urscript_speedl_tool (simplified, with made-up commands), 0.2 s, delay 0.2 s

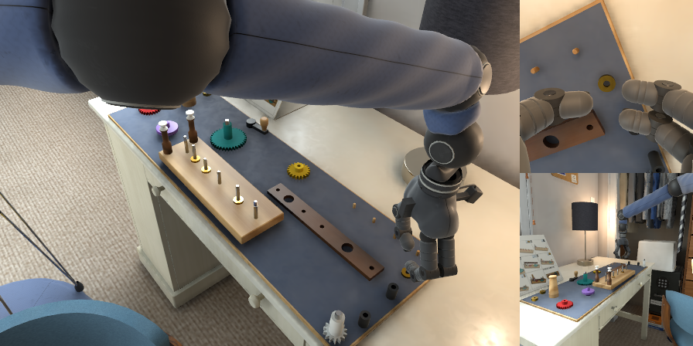R 268 642 496, 0 100 0, 19 0 -98, 24, tips 0 -24 159, 15 23 160, -15 23 160. Base. Camera 701, -1 66 75, 100 1 0

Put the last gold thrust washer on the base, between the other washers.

speedl(in_tool([0.003, -0.006, 0.073, 0.00, 0.00, 0.00]), a=5)
rq_move(214)
set_thumb([0.000, 0.000, 0.000])
set_index([0.000, 0.000, 0.000])
set_middle([0.000, 0.000, 0.000])
set_base([0.000, 0.000, 0.00])
